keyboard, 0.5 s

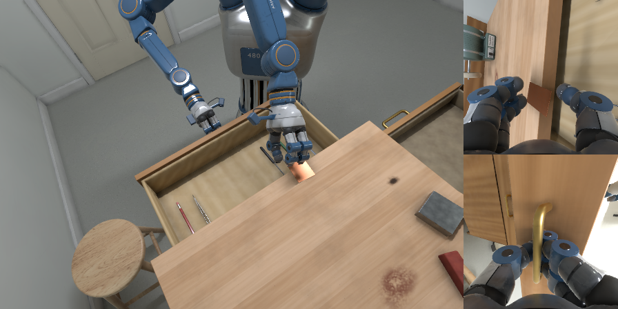R -125 660 480, 50 34 -80, 18 -94 -29, 0, tips 0 -8 114, 16 0 116, -16 1 116. L 70 531 317, 2 61 -79, -48 70 52, 43, tips 0 33 116, 15 -32 118, -15 -32 118. Camera 705, -9 85 52, 99 11 0

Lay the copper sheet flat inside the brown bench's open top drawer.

L> d19 f20 w2 k4 e12 l17 x22 thumb 0 -10 -5 index 0 7 -4 middle 0 6 -4
